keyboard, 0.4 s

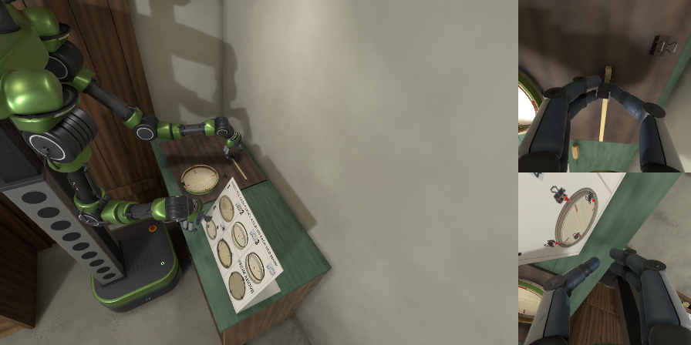R -173 938 533, 0 100 -1, -41 0 -91, 13, tips 0 -15 145, 12 15 147, -12 15 147. L -51 979 1005, -3 100 -1, 87 3 49, 10, tips 0 13 144, 12 -14 146, -12 -14 146. Base. Camera 1035, 7 74 67, 99 -10 0

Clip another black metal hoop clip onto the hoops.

L> a48 r11 s62 k1 q1 j2 x10 thumb 0 -5 -4 index 0 4 -2 middle 0 6 -4
